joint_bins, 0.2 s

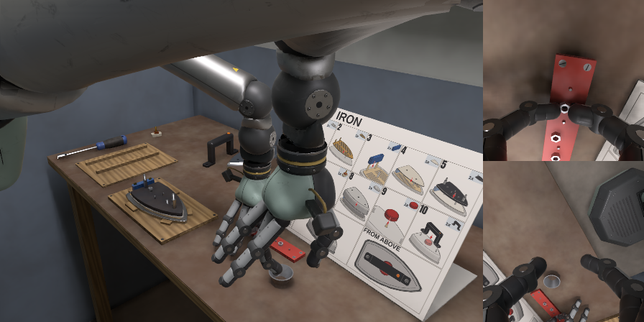R joints 125 63 -133 134 -72 3 1, 380 -312 188, 0 0 -100, -90 43 0, 36, tips 0 -28 145, 23 102 130, 0 26 146, -23 102 129. L joints 83 -6 -119 59 -62 8 -16, 561 -36 8, 0 0 -100, 100 10 0, 6, tips 0 14 129, 23 -102 129, 0 -10 130, -23 -101 131. Torso joints 785. Base. Camera 39 -604 550, 58 69 -43, 76 -65 -1

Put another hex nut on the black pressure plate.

128 128 128 128 128 128 128 74 128 128 128 128 128 128 128 128 128 128 128 128 128 128 128 128 128 128 128 5 128 128 127 128 131 131 128 129 126 128 131 130 128 128 128 128
